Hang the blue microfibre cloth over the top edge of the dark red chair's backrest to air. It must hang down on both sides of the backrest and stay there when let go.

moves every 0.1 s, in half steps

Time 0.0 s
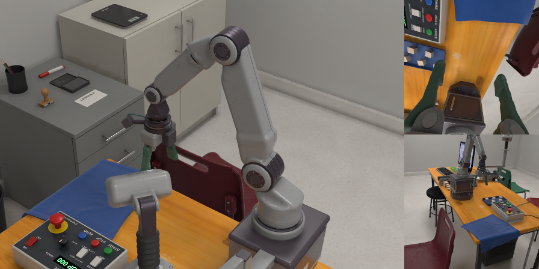C535 R478728541500600500558500582100

R500500500500500500496
R490512502500494500500
R474532507500484500493
R458552512500476500500
R445568514500468500493
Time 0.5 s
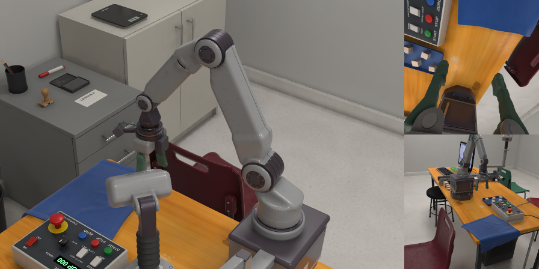C535 R472737543500600500546500589086

R437574514500462500500
R437572514500462502494
R439570516500462502500
R439572516500462502493
R439576516500464502500
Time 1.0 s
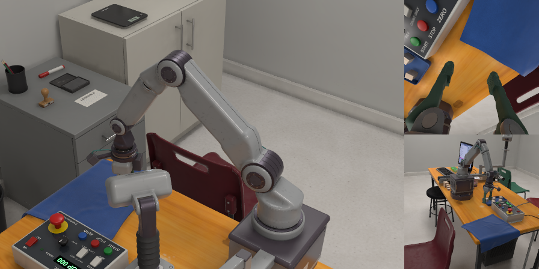C535 R455757547501600499512501599070

R439582516502466502500
R443590514502474502500
R450594512500484502500
R464580511
R476556509500498502500
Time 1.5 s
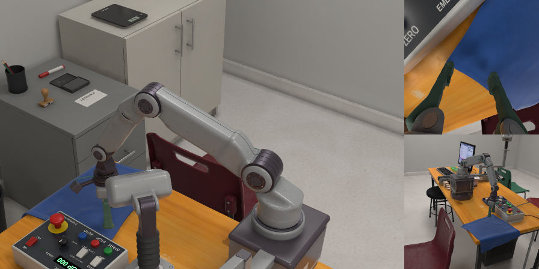C535 R442780550501600499495501600070

R486532505
hold
R498502500
R500500500
hold
R500502500
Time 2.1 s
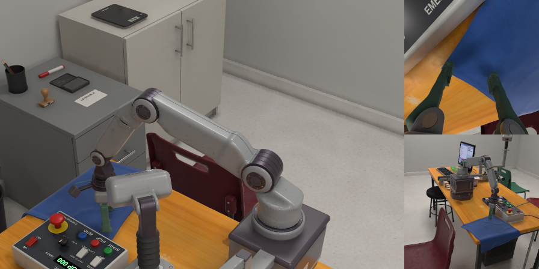C535 R441783551500600500494500600070

R500508502
R500510502
R500510500
R500512500502500500500
R500512500
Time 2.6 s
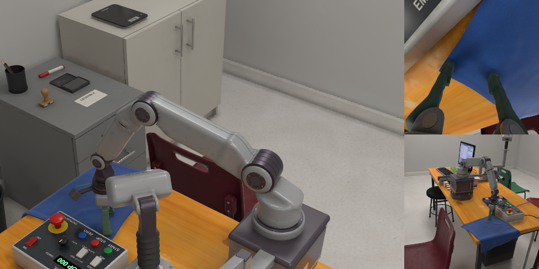C535 R441786551500600500494500600070

R500510500
R500512502
R500500500
hold
hold
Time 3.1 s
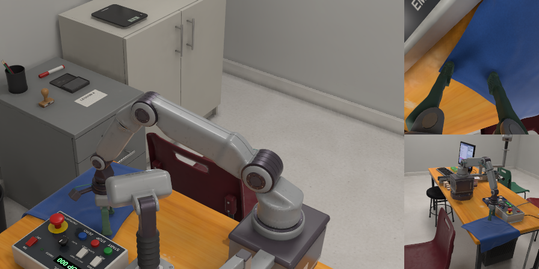C535 R441786551500600500494500600070

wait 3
R500502502500500500490
R500504502500500500490
R500506504500500500490
R502506504500500500490
R502506504500500500490
